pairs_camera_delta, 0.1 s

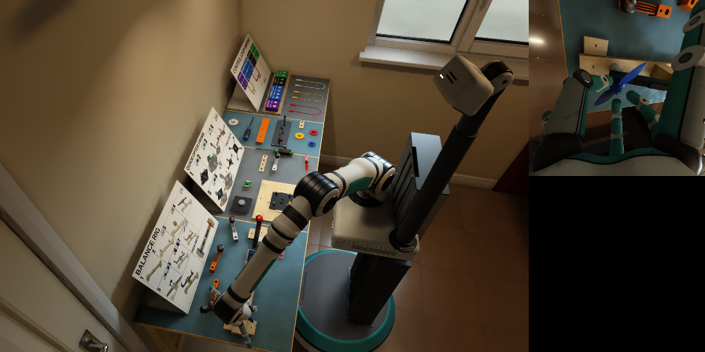R -87 461 1254, 6 35 93, 80 -58 17, 32, tips 0 -24 146, 113 -37 129, 14 20 146, -14 19 146, -113 -37 129. Base. Camera 1378, 1 -65 -76

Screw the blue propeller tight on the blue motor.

position x=+0 y=+1 z=+4 rotation rx=+0.0 ry=+0.0 rz=+0.2 grip=+1 thumb thumb_x=+0 thumb_y=+0 thumb_z=+0 index index_x=+0 index_y=+0 index_z=+0 middle middle_x=+0 middle_y=+0 middle_z=+0 ring ring_x=+0 ring_y=+0 ring_z=+0 little little_x=-1 little_y=+0 little_z=-1
